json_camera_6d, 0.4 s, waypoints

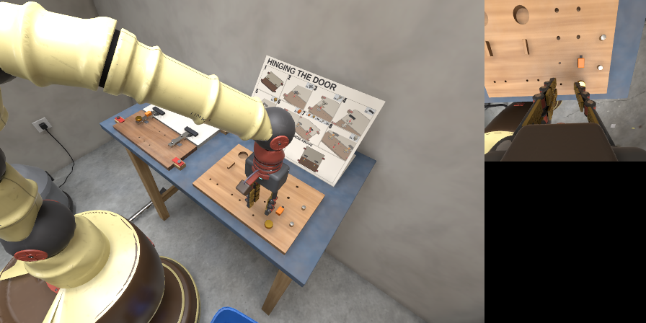R 52 118 662, -3 65 76, 78 49 -39, 39. Base. Camera 642, 2 -65 -76
{"arm": {"position": [0.052, 0.118, 0.662], "rotation": [0.628, -0.582, 0.516, 0.778, 0.492, -0.392], "gripper": 0.039}, "base": [0.000, 0.000, 0.000]}

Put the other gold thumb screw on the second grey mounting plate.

{"arm": {"position": [0.077, 0.155, 0.649], "rotation": [0.628, -0.578, 0.522, 0.778, 0.486, -0.397], "gripper": 0.039}, "base": [0.000, 0.000, 0.000]}
